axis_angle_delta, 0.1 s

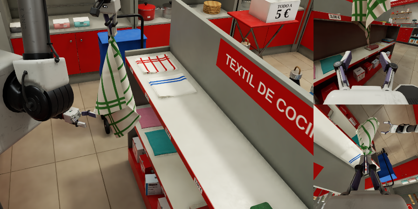R 504 -174 1266, 14 0 -99, -12 99 -2, 2. L 505 -10 778, 0 -100 9, -100 0 0, 76. Camera -372 -755 1686, 74 33 -59, 43 -90 3

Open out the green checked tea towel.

right position: 0.1 0.0 0.0; rotation: -0.16 0.00 0.99 19.8; gripper: 0.1
left position: 0.1 1.2 1.2; rotation: -1.00 0.01 0.00 1.6; gripper: 7.6
